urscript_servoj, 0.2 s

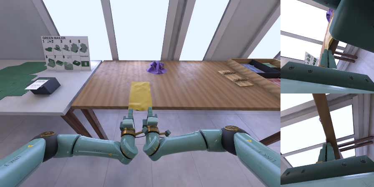R joints 70 22 -105 105 -1 -113 56, 570 -56 3, 100 0 -4, -4 5 -100, 2. L joints 65 22 -101 106 -5 -112 51, 559 55 4, 100 0 -4, -4 -5 -100, 2. Torso joints 191. Base. Head 0 42. Camera 219 0 449, 74 0 -67, 0 -100 0
servoj([1.2186, 0.3763, -1.8272, 1.8255, -0.0156, -1.9720, 0.9704]) # right
rq_move(250) # right
servoj([1.1396, 0.3905, -1.7579, 1.8541, -0.0904, -1.9527, 0.8944]) # left
rq_move(251) # left
set_torso([0.191])
set_base([0.000, 0.000, 0.0000])
set_head([0.0004, 0.7325])

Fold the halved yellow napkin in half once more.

servoj([1.2196, 0.3788, -1.8230, 1.8345, -0.0122, -1.9751, 0.9648]) # right
rq_move(220) # right
servoj([1.1423, 0.3922, -1.7539, 1.8604, -0.0862, -1.9530, 0.8887]) # left
rq_move(221) # left
set_head([0.0022, 0.7326])
